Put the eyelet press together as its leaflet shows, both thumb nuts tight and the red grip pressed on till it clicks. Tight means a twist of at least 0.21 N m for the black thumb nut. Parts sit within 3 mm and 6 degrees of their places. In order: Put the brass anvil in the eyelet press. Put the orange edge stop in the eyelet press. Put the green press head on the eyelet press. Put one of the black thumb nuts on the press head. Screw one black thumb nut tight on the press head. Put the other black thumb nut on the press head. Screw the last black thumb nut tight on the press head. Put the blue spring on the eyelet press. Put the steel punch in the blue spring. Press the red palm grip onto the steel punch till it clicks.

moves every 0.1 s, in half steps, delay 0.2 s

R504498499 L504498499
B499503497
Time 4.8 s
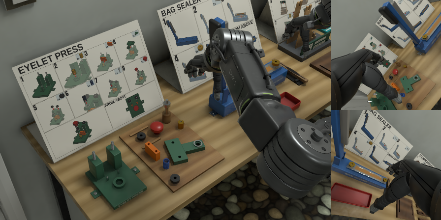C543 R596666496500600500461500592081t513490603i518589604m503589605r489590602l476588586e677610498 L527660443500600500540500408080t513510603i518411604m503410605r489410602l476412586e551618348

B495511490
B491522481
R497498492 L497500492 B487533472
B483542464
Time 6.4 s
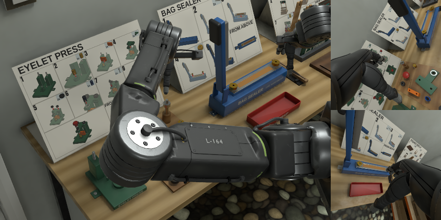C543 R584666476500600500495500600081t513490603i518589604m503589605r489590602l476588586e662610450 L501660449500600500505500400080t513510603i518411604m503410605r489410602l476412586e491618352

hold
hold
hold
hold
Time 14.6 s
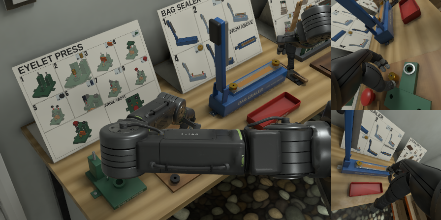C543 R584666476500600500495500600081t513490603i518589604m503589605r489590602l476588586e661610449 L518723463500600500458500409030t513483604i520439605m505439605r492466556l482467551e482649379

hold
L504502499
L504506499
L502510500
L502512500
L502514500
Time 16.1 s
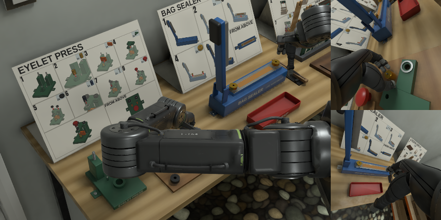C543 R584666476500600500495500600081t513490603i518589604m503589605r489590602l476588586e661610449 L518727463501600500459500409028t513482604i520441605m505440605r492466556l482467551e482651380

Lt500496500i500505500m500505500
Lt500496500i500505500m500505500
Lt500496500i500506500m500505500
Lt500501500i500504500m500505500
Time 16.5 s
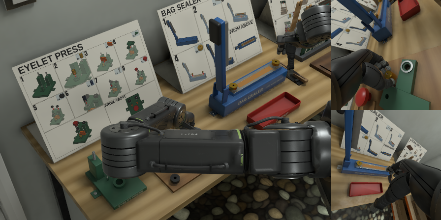C543 R584666476500600500495500600081t513490603i518589604m503589605r489590602l476588586e661610449 L518727463501600500459500409017t513477604i520447606m505447605r492466556l482467551e482651380

Lt500494499i499503499m500503499r500500499l500500499
L502500498t501486496i499505498m500504497r500500497l500500498
Lt502480493i499507497m500506496l501500498
Ll501500498
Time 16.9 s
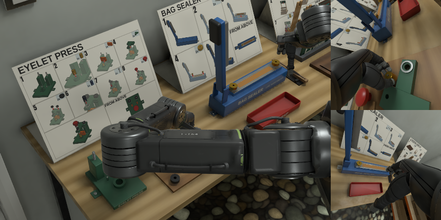C543 R584666476500600500495500600081t513490603i518589604m503589605r489590602l476588586e661610449 L518727463501600500459500409014t513477605i520450606m505450606r492466556l482467550e482651380

Lt502482494i498510496m500509496r500500498l501499498
Lm499510496r500500498
Lr500500498l500500498
hold
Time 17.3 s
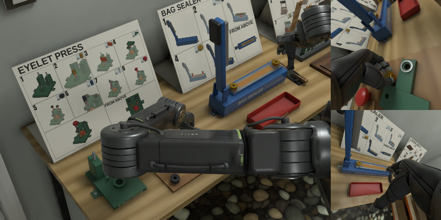C543 R584666476500600500495500600081t513490603i518589604m503589605r489590602l476588586e661610449 L518727463501600500459500409012t513474604i520449605m506449605r492466553l483467547e482651380

Li498509497r500500498l500500498
L502490500
L502476500
L500456498500498502500r500499498l500499498
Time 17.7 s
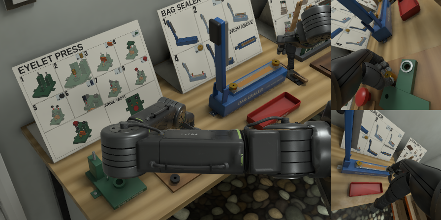C543 R584666476500600500495500600081t513490603i518589604m503589605r489590602l476588586e661610449 L518727463501600500459500409012t513474604i520450605m504449605r492466550l482467545e482651380

L497438494500496500500
L489428486500488500500
L477428476500476500500
L467440465500466500500t501483494r499499499l500499499
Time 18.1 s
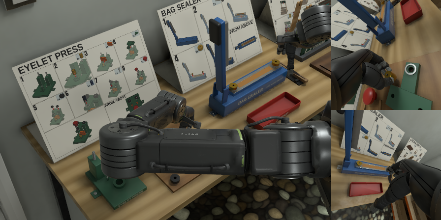C543 R584666476500600500495500600081t513490603i518589604m503589605r489590602l476588586e661610449 L517720463500600500460500408012t513474604i520449605m504450605r492466548l482466543e482648378

L460456459500458500500
L455472453500456500500
L453486452500454500500
L452494450500454500500
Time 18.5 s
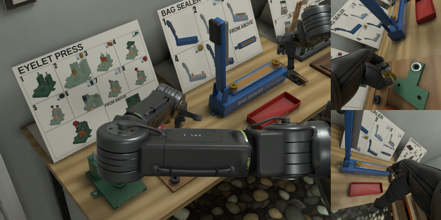C543 R584666476500600500495500600081t513490603i518589604m503589605r489590602l476588586e661610449 L511711457500600500479500402012t513474604i520449605m504450605r491465547l482465543e482640370

L452496448500454500500e511476451
L451496446500456500500
L451498446500456500500
L450500446498456500500
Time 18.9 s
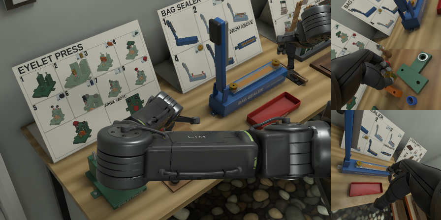C543 R584666476500600500495500600081t513490603i518589604m503589605r489590602l476588586e661610449 L503710449500600500506500400012t513474604i519450605m504450605r491465547l482465543e484634361

L451500444498454500500
L449500444500454502500
L446500441500454502500
L445500443500454502500
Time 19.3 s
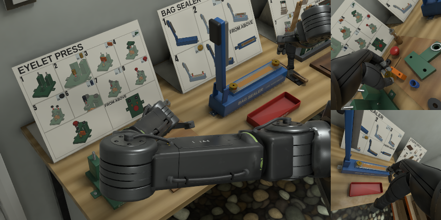C543 R584666476500600500495500600081t513490603i518589604m503589605r489590602l476588586e661610449 L494710440501600500532500405012t513474604i519450605m504450605r491465547l482465543e487630353

L445500445498454500500
L444502449498456500500
L440502452500456500500
L439510456500456500500
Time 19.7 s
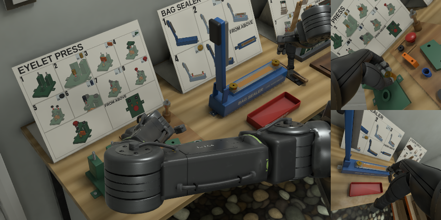C543 R584666476500600500495500600081t513490603i518589604m503589605r489590602l476588586e661610449 L484710430500600500556500417012t513474604i519450605m504450605r491465547l482465543e489628346

L438524460500458502500
L450538471498466502500t500483495m500508497r500499499
L466548480498478502500
L482548489
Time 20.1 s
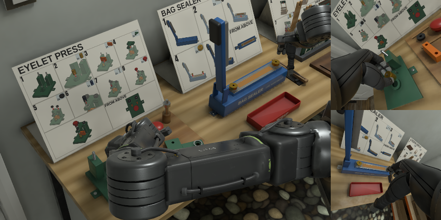C543 R584666476500600500495500600081t513490603i518589604m503589605r489590602l476588586e661610449 L474713423500600500575500434012t513474604i519450605m504449605r491465547l482465543e491628343

L493538493500496500500
L499526496
hold
hold
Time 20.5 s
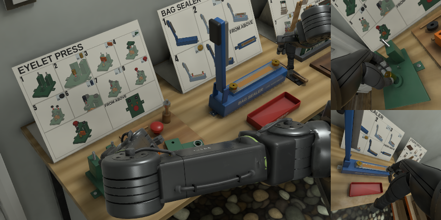C543 R584666476500600500495500600081t513490603i518589604m503589605r489590602l476588586e661610449 L470721422500600500579500439012t512474604i519450605m504449606r491464547l482465542e489632346

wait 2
L501498496
L503500493
L503500491
L504500491
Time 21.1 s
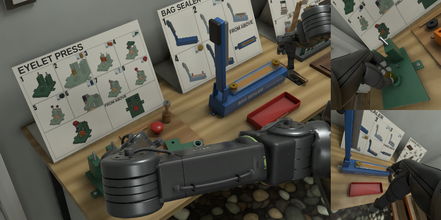C543 R584666476500600500495500600081t513490603i518589604m503589605r489590602l476588586e661610449 L470722421500600500579500439012t512474604i519450605m504449606r491464547l482465542e489632346

L503500493
Lt502483494m500509496
hold
hold
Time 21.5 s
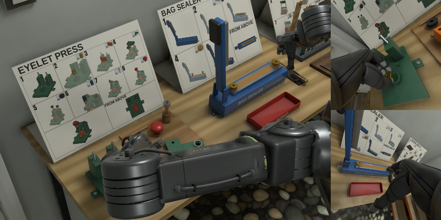C543 R584666476500600500495500600081t513490603i518589604m503589605r489590602l476588586e661610449 L470723420500600500579500439012t512474604i519450605m504449606r491464547l482465542e489632346

L504498499
L504500499
L504502499
L502504500
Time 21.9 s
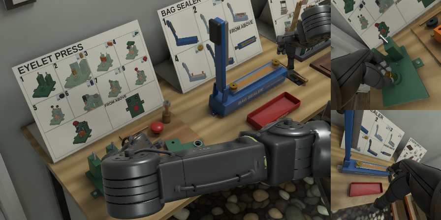C543 R584666476500600500495500600081t513490603i518589604m503589605r489590602l476588586e661610449 L470723420500600500579500439012t512474604i519450605m504449605r491464547l482465542e489632346

L502504498
L502504498
L502504498
L504506497
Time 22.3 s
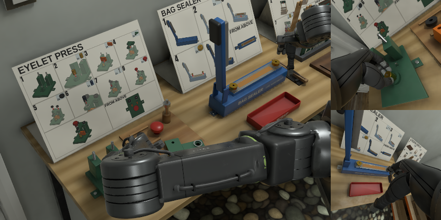C543 R584666476500600500495500600081t513490603i518589604m503589605r489590602l476588586e661610449 L470724421500600500579500439012t512474604i519450605m504449606r491464547l482465542e489633346

L503508495
L501508496
L501506496
L502504498
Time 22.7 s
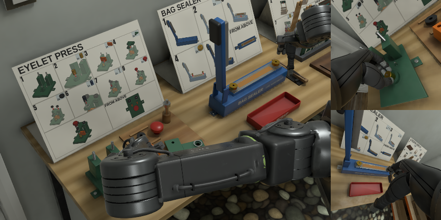C543 R584666476500600500495500600081t513490603i518589604m503589605r489590602l476588586e661610449 L470725420500600500579500439012t512474604i520449605m504449606r491464547l482465542e488633347

hold
hold
hold
Lt500491498i499505499m500505498
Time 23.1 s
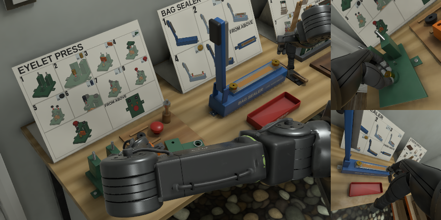C543 R584666476500600500495500600081t513490603i518589604m503589605r489590602l476588586e661610449 L470726420500600500579500439011t513474604i520449605m504449605r491464547l482465542e488634347

Lt499500500i500501500m500500501
Lt500501500i500499500m500499500
Lt500501500i500498500m500498500
Lt500502499i500498499m500498499
Lt500502500i500498500m500497500
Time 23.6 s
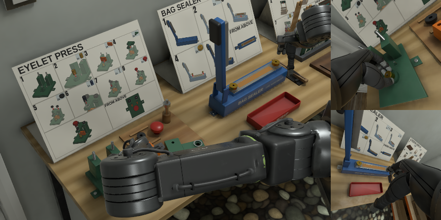C543 R584666476500600500495500600081t513490603i518589604m503589605r489590602l476588586e661610449 L470726420500600500579500439014t513476605i520448606m504448606r491464547l482465542e488634347

Lt500507500i500491500m500492500r500501503l500501503
Lt500505500i500492500m501493500l500501502
Li500495500r500502506l501502505
Lr500501503l500501502
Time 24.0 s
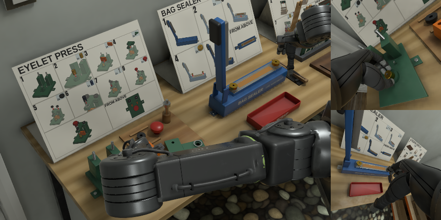C543 R584666476500600500495500600081t513490603i518589604m503589605r489590602l476588586e661610449 L470726420500600500579500439021t513478604i520444606m504444606r491464547l482465543e488634347

Ll501502503
Lr500500502l501501502
L502492498l501501502
L502478498
L504458499r500500502l500500501e511488482
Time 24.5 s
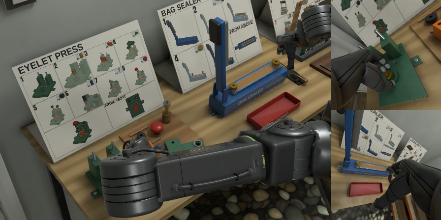C543 R584666476500600500495500600081t513490603i518589604m503589605r489590602l476588586e661610449 L470726420500600500579500439029t512482604i520439606m505439605r491466552l482468548e488634347

L507436503
L514424510500502500500t500502501i500498500m500498500
L526422520500504500500l500499501
L536432530500508500500t500504500i500496500m500496500
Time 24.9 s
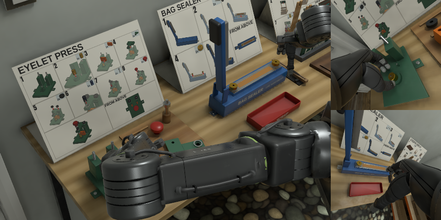C543 R584666476500600500495500600081t513490603i518589604m503589605r489590602l476588586e661610449 L471720420500600500579500439030t512482604i520439606m505439605r491466555l482468549e490632345

L546444540500512500500
L552456550500514500500t500504500i500497500m500497500
L555468559502516500500t500504500i500496500m500496500
L552476560502516500500t500504500i500496500m500496500
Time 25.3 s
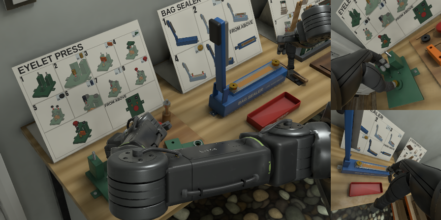C543 R584666476500600500495500600081t513490603i518589604m503589605r489590602l476588586e661610449 L476709425500600499577500436036t512485605i520436606m505436606r491466555l482467550e491628343

L545484555502514500500t500504500i500496500m500496500
L537490544500512500500t500504500i500497500m500497500
L528494533500510500500
L520496521
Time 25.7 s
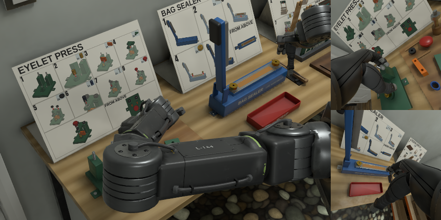C543 R584666476500600500495500600081t513490603i518589604m503589605r489590602l476588586e661610449 L484704435500600500571500430045t512490605i520432606m505431606r491466555l482467550e488631349

L512498510
hold
hold
hold
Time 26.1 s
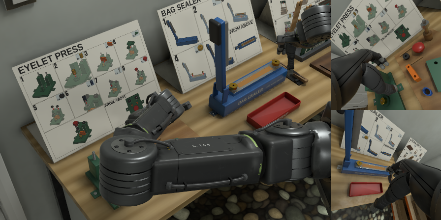C543 R584666476500600500495500600081t513490603i518589604m503589605r489590602l476588586e661610449 L488704440500600500568500427049t512492605i520430606m505430606r491466555l482467550e486633353

hold
Lt500502500i499497500m500504498
Lt500507500i497491500m499516491
Lt500514500i495485500m499531473
Lt501516499i495485498m500528466
Li496490498m501517468
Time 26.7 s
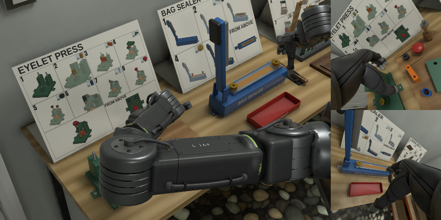C543 R584666476500600500495500600081t513490603i518589604m503589605r489590602l476588586e661610449 L488704440500600500568500427051t512496605i518424606m505440600r491466555l482467550e486633353

Lm501505482
hold
Li499500500m500500497
L504500499t500498501i499503501
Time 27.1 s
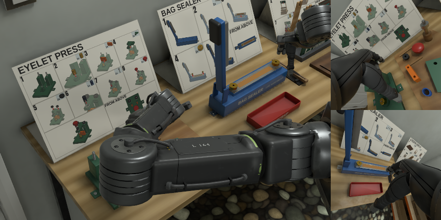C543 R584666476500600500495500600081t513490603i518589604m503589605r489590602l476588586e661610449 L488704440500600500568500427059t513510603i514411604m505464564r491466555l482467550e486633353

L507506505504502497500t500494502
L513514514507504493500t500488502i500508502m500500498r500500499l500500499
L518528523510506488500t500495501i500503501m500500499r500500501l500501500
L524542530514508485500t500497499i500505500m500500501
L524552530512508488500t500500499i500503500m500500501r500500501
